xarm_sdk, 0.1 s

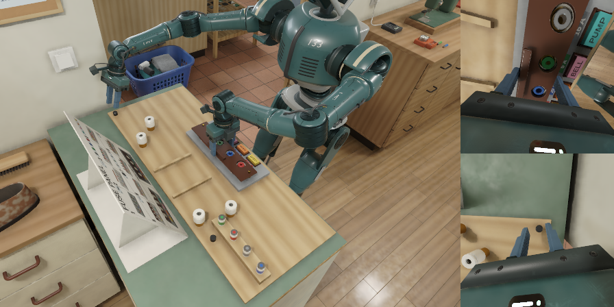R 648 -430 71, 35 9 -93, 26 -97 0, 33. L 420 -1 51, 0 0 -100, -100 -1 0, 69. Base. Camera 910 639 873, -44 -53 -73, -80 59 5
right.set_servo_cartesian([648.5, -430.3, 70.6, -180.0, -21.2, 15.0])
right.set_gripper_position(254)
left.set_servo_cartesian([419.9, -1.1, 51.4, 179.8, 0.1, -89.6])
left.set_gripper_position(537)
base.move(0.0, 0.0, 0.0)

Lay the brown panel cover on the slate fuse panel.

left.set_servo_cartesian([419.9, -1.1, 47.4, 179.9, 0.1, -89.6])
left.set_gripper_position(418)
base.move(-0.1, 0.1, 0.0)
